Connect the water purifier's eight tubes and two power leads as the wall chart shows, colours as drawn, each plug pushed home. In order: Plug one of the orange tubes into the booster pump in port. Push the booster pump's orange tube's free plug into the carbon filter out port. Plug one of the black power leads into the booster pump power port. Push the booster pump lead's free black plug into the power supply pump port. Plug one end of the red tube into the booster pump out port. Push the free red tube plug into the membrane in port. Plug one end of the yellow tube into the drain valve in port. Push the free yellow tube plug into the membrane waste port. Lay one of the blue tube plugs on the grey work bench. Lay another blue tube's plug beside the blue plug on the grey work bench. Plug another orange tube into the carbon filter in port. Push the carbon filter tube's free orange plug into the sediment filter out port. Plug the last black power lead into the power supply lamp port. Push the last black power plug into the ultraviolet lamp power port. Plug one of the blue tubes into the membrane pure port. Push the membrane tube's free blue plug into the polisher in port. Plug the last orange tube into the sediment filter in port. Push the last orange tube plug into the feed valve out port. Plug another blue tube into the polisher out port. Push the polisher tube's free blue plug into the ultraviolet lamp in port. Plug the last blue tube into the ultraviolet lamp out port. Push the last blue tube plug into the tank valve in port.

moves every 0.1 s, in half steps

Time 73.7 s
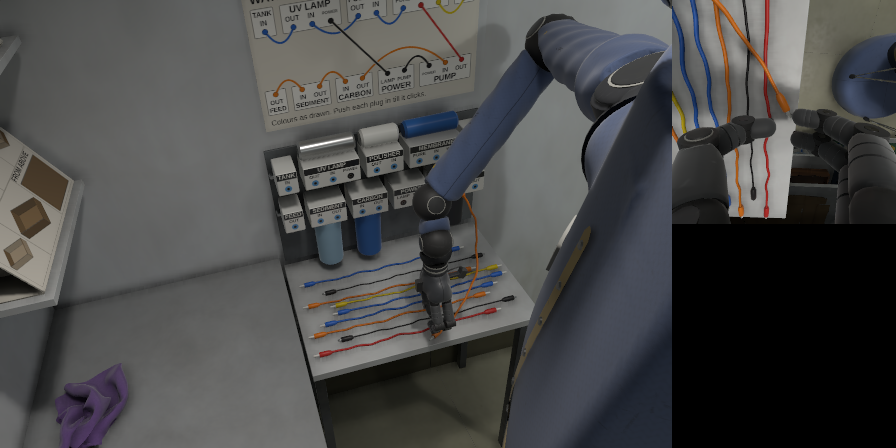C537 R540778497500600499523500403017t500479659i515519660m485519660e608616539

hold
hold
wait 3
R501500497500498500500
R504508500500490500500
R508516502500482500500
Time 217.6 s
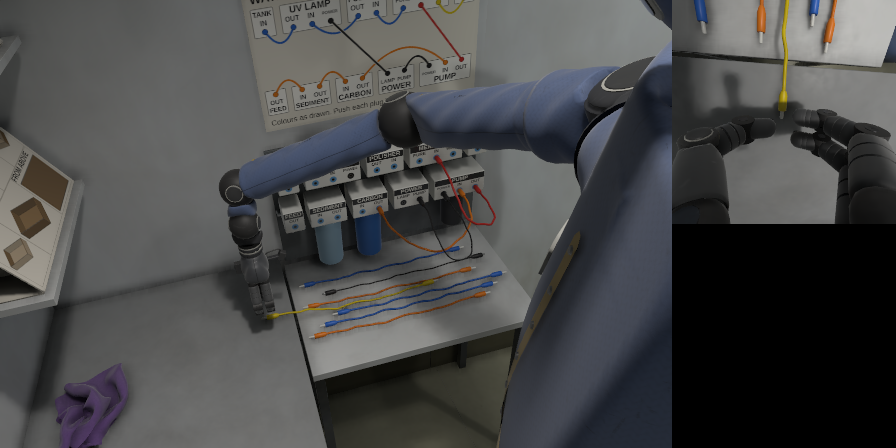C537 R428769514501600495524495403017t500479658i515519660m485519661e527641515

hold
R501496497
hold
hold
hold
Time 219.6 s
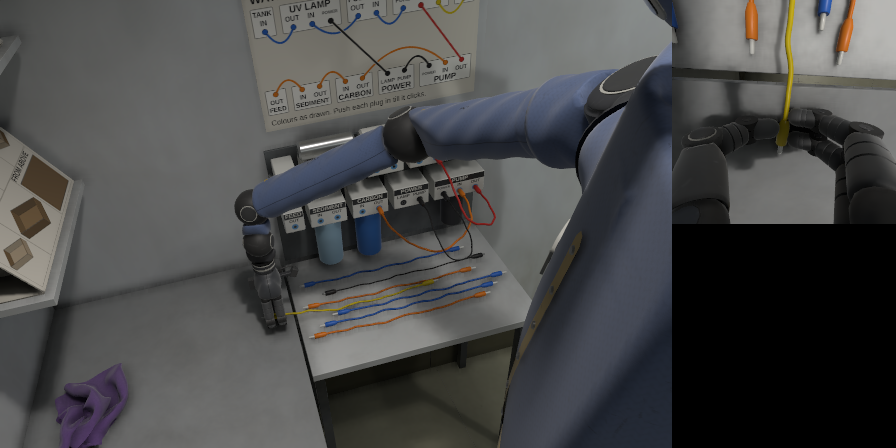C537 R433785515501600495522495403009t500483657i515513660m485515660e529649513

Ri500495500
R502502496i500495500
Ri500495500
Ri500498500
Rt500505499i500497498m500496498
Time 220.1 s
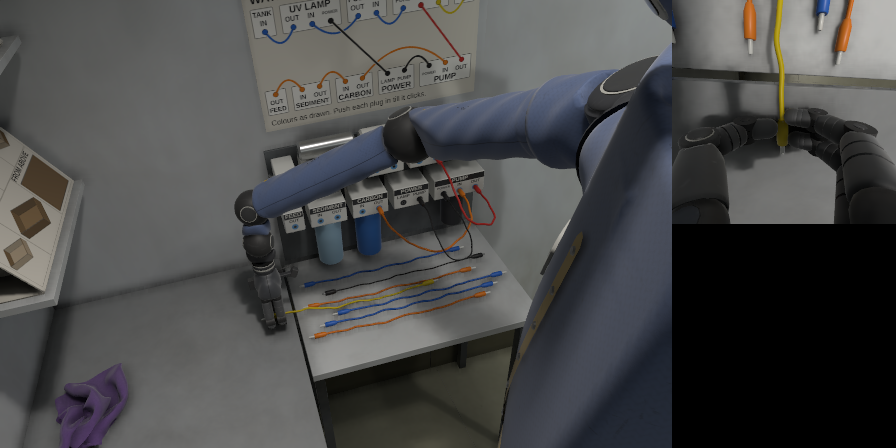C537 R433785515501600495522495403009t500481657i515509660m485516660e529649513

Rt500510496i500493496m500491496
Rt500514493i500489493m500488494
R501502497t500513494
Ri500488494m500489494
hold
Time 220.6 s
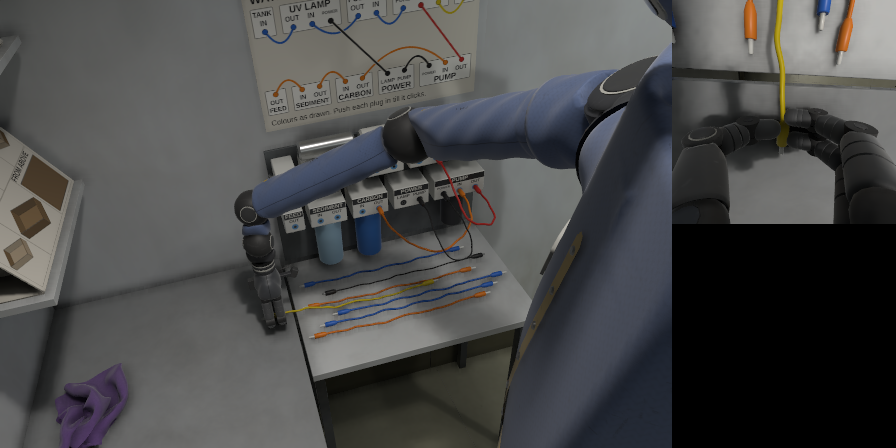C537 R433785515501600495522494403004t500485656i515509659m485514659e529649512

Rt500512494
hold
hold
R506480499501502502500
R515458498
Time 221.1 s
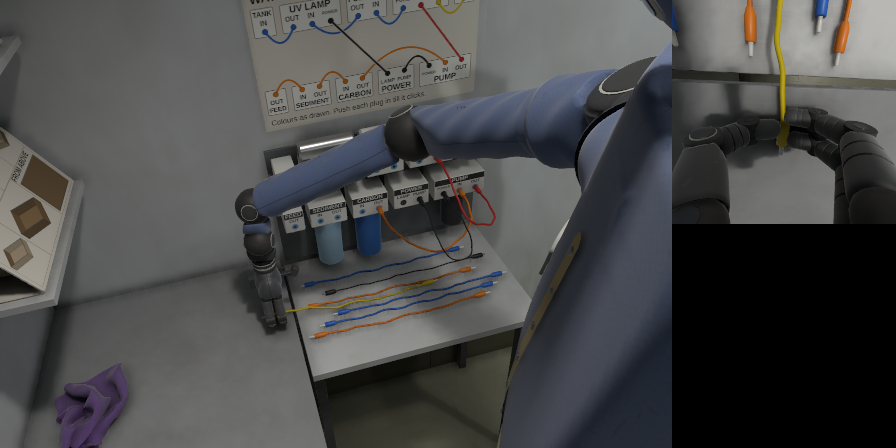C537 R434784515501600495522495403004t500485656i515509660m485514659e530649513

R537438496500504500500
R560426491500506500500t500511495m500489495
R579420491502510499500t500512494i500487493m500488495
R589418492501510497500m500488494
R590416493499512498500t500513493i500487492m500488494
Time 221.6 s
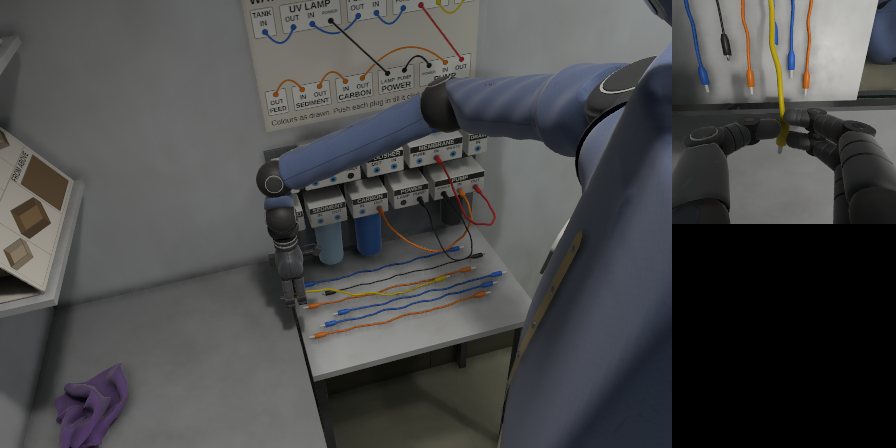C537 R450765514500600497515497401003t500485657i515508661m485513659e551640526

R590416493499512498500m500488494
R590418493499510498500e576436540
R589420492499510498500e572428536
R589418492501512497500e576442528
R591420491500512496500e579454521
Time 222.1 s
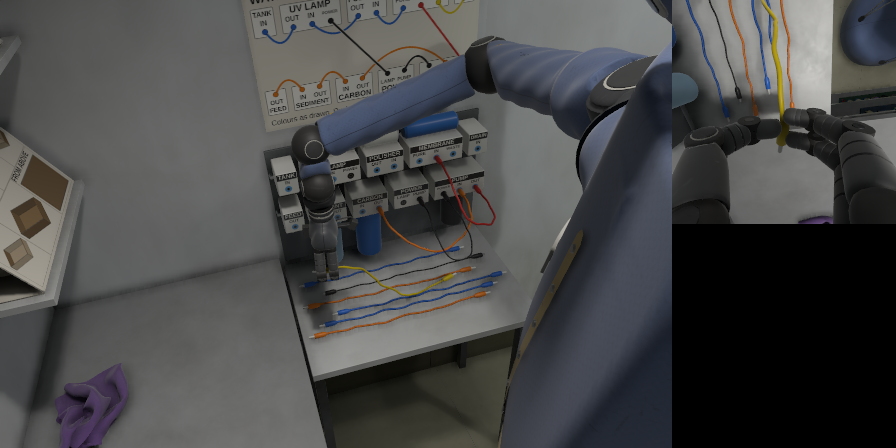C537 R477741512499600499503499400002t500486657i515508660m485513659e575624537

R595422493499514498500
R598424495499514498500
R599426497501516497500
R597426501501520497500
R596428506501524497500
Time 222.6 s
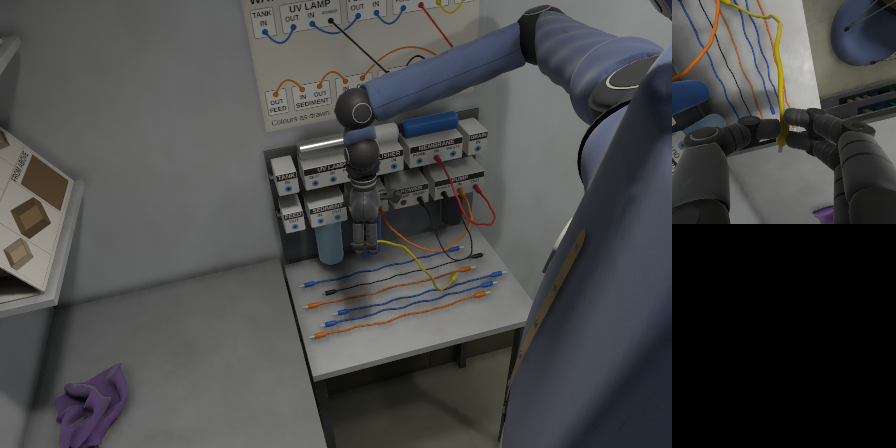C537 R503721512499600500487500401002t500486657i515508660m485513659e601612540

R596428511501528497500
R602430512499530498500
R603434514499530498500
R603434514501528497500
R597438512502528499500
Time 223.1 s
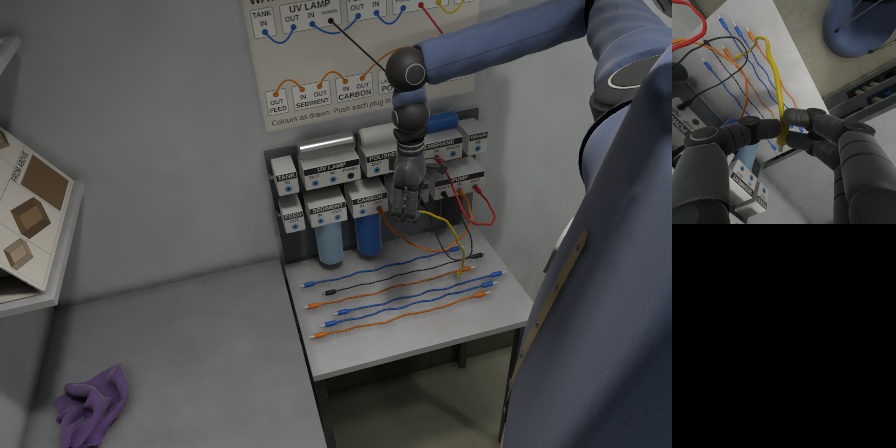C537 R530703516499600502461501408002t500486657i515508660m485513659e631598536

R590442512500528500500
R583448512499524498500
R576452512501522497500
R572456509502522499500
R564462508500520500500t500513493i500488493
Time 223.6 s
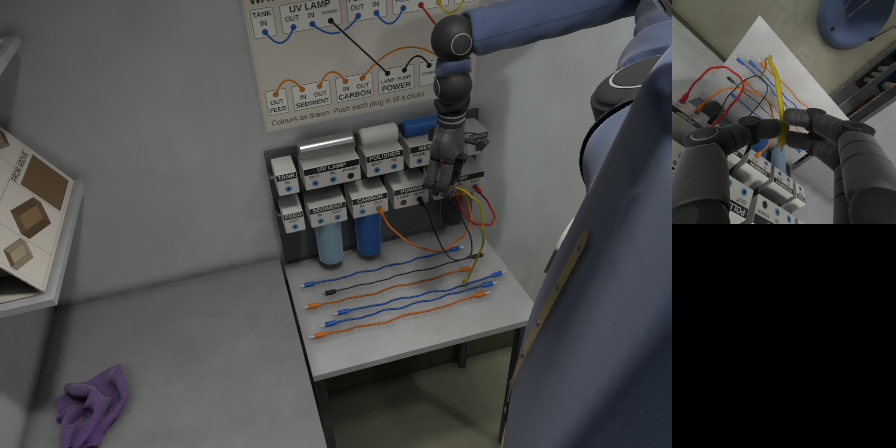C537 R552690520499600503441502419002t500486657i515508660m485513659e655586527

R556468510500520500500t500510495i500490494m500490496
R546476514500518500500t500511494i500489494m500489495e545460470
R538484516500516500500e534454474
R535492523500518500500t500510495i500490494m500491496e532456475
R533498531500520500500e524454478
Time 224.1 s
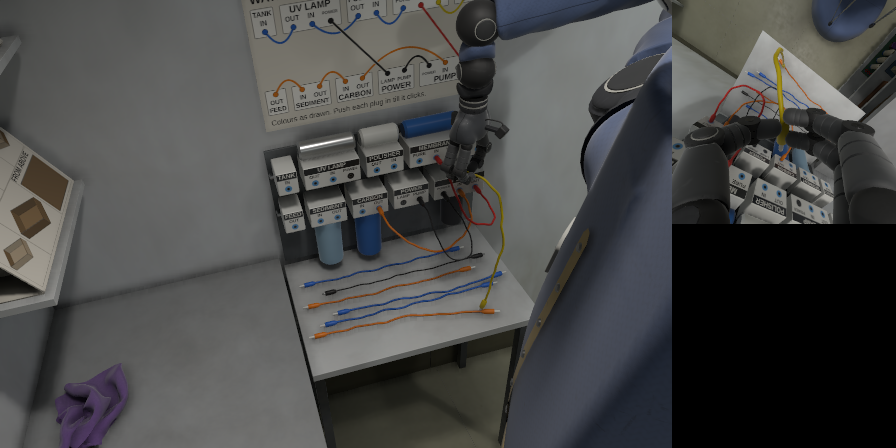C537 R563686525499600503428501430002t500486658i515508661m485513660e667576519

R532506539500522500500e519454481
R530510548501526502500t500512493i500489493m500489494
R528516553501532502500t500511494m500490495
R529520562501534502500
R533528569501532502500t500512493i500488493m500488494
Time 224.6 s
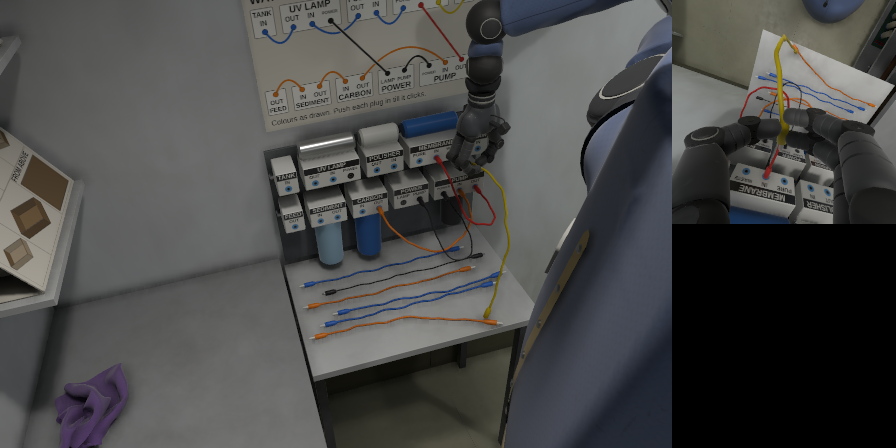C537 R571691541499600503412501453002t500486658i515508661m485513660e671569516

R540532572503532501500t500514492i500487492m500487493
R548534574504526502500
R552534580504520502500i500487492e514500492
R555536584503516501500
R549538583503512501500
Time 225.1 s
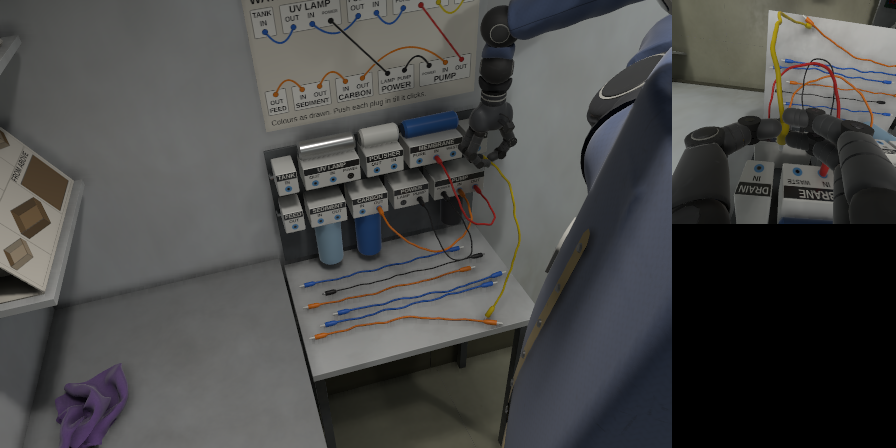C537 R584702563499600504404500472001t500486658i515507661m485513660e672568515

R537534574503508501500
R520524566
R504516552
R496508535
R494500518
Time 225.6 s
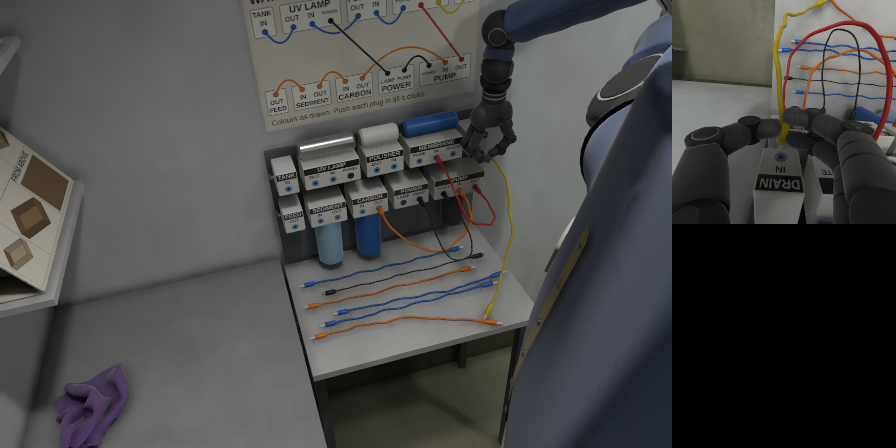C537 R587708579499600505403500475001t500486658i515507661m485513660e668571518

hold
Rt500511494i500490494m500489495
hold
R501498497
hold
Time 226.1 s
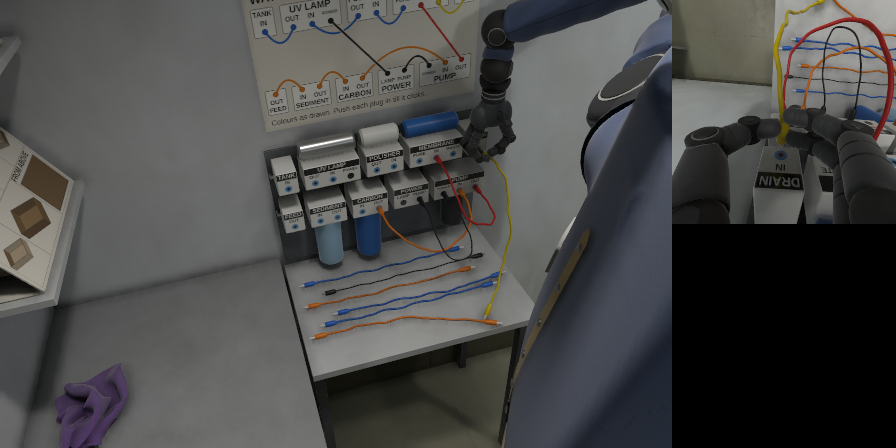C537 R587708579499600506403500475002t500485658i515507661m485512661e668572518

Ri500489493
R501496497i500490494m500490495
hold
hold
hold
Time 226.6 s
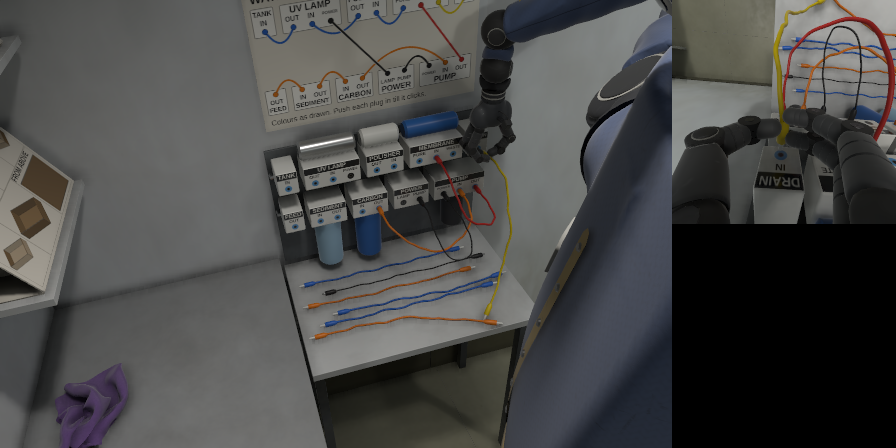C537 R587708579499600506403500475002t500485658i515507662m485512661e668572518

hold
hold
Ri500489493m500489494
Rm500490495
hold
